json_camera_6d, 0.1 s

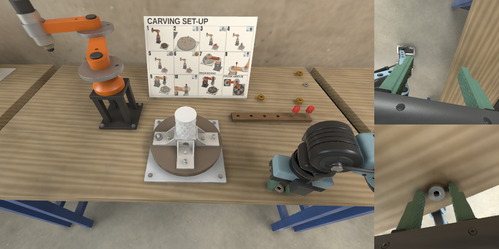R 256 174 452, 0 64 77, 96 20 -17, 38. L -480 130 236, -1 64 77, 2 -77 64, 68. Base. Head 0 50. Camera 471, 0 -64 -77
{"right": {"position": [0.256, 0.174, 0.452], "rotation": [0.264, -0.738, 0.622, 0.965, 0.203, -0.168], "gripper": 0.038}, "left": {"position": [-0.480, 0.130, 0.236], "rotation": [-1.000, -0.016, 0.005, 0.015, -0.770, 0.638], "gripper": 0.068}, "base": [0.000, 0.000, 0.000], "head": [-0.001, 0.873]}

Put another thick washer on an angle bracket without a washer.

{"right": {"position": [0.256, 0.174, 0.452], "rotation": [0.264, -0.738, 0.621, 0.965, 0.203, -0.168], "gripper": 0.000}, "left": {"position": [-0.480, 0.130, 0.236], "rotation": [-1.000, -0.016, 0.005, 0.015, -0.770, 0.638], "gripper": 0.068}, "base": [0.000, 0.000, 0.000], "head": [0.001, 0.873]}
